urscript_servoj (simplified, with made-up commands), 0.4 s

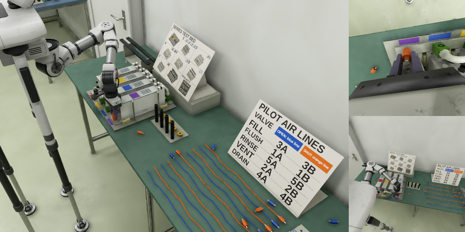R joints -20 100 97 139 89 77 56, 449 -239 62, 0 0 -100, -10 100 0, 23. Torso joints 672. Base. Camera 53 -1466 1082, 41 65 -64, 85 -53 1
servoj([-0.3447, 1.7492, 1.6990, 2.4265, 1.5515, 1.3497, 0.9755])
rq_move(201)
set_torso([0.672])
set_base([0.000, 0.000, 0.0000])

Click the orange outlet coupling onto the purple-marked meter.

servoj([-0.3396, 1.7382, 1.7261, 2.4224, 1.5751, 1.3389, 0.9730])
rq_move(255)
set_torso([0.671])
set_base([0.000, 0.000, -0.0001])
